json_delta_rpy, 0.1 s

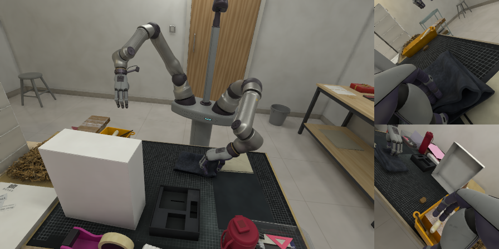R 519 -302 204, 0 1 -100, 83 55 0, 60, tips 16 13 137, 26 89 138, 6 90 138, -15 90 133. L 613 248 32, 3 -7 -100, -21 98 -7, 29, tips 17 -27 137, 24 -73 138, 5 -72 138, -14 -71 134. Camera 1281 369 654, -81 -31 -50, -40 91 7

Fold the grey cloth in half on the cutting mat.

{"left": {"position": {"x": 0.7, "y": -1.9, "z": 0.4}, "rotation": {"roll": 2.0, "pitch": 0.5, "yaw": 0.5}, "grip": 0.19, "thumb": {"thumb_x": 0.0, "thumb_y": -2.1, "thumb_z": 0.0}, "index": {"index_x": -0.1, "index_y": 2.5, "index_z": 0.0}, "ring": {"ring_x": 0.2, "ring_y": 2.0, "ring_z": 0.0}}}
